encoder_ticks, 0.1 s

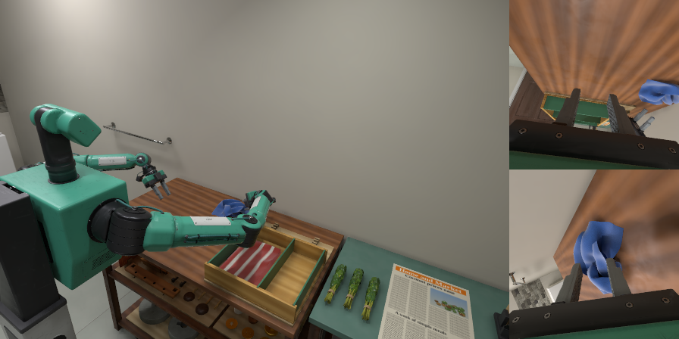R joints 68 30 -76 50 -58 46 -156, 837 -179 76, 39 71 -59, -28 -52 -81, 36. L joints 68 52 -73 106 -76 62 -45, 565 142 158, 0 -65 -76, 100 0 0, 40. Torso joints 657. Base. Camera -354 -872 912, 80 44 -41, 50 -86 5
2826,2386,1183,2621,1387,2570,275,36,2821,2638,1219,3250,1183,2757,1537,40,657,0,0,2048

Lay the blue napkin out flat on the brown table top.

2825,2382,1184,2616,1387,2571,272,36,2821,2638,1219,3250,1183,2757,1536,40,657,0,0,2048
